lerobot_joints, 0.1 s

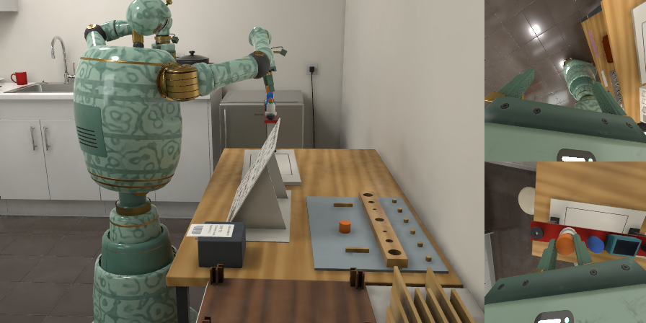R joints 102 11 -74 57 119 -128 -63, 628 -107 307, 18 -9 -98, -45 -89 -1, 31. L joints 147 60 -116 114 159 -120 91, 394 295 369, 0 0 -100, 0 -100 0, 110. Torso joints 321. Base. Camera -924 -1493 609, 68 68 -28, 70 -71 -2
{"right_j1.pos": 102.2, "right_j2.pos": 10.5, "right_j3.pos": -74.3, "right_j4.pos": 57.4, "right_j5.pos": 119.2, "right_j6.pos": -128.3, "right_j7.pos": -63.1, "right_grip.pos": 28, "left_j1.pos": 146.9, "left_j2.pos": 60.2, "left_j3.pos": -115.6, "left_j4.pos": 114.5, "left_j5.pos": 159.2, "left_j6.pos": -119.8, "left_j7.pos": 91.5, "left_grip.pos": 100, "t1.pos": 321.3, "forward.pos": 0.0, "left.pos": 0.0, "turn_left.pos": 0.0}

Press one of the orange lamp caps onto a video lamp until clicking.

{"right_j1.pos": 102.5, "right_j2.pos": 11.2, "right_j3.pos": -74.4, "right_j4.pos": 58.4, "right_j5.pos": 120.1, "right_j6.pos": -128.8, "right_j7.pos": -62.4, "right_grip.pos": 0, "left_j1.pos": 146.9, "left_j2.pos": 60.2, "left_j3.pos": -115.6, "left_j4.pos": 114.5, "left_j5.pos": 159.3, "left_j6.pos": -119.8, "left_j7.pos": 91.5, "left_grip.pos": 100, "t1.pos": 321.3, "forward.pos": 0.0, "left.pos": 0.0, "turn_left.pos": 0.0}
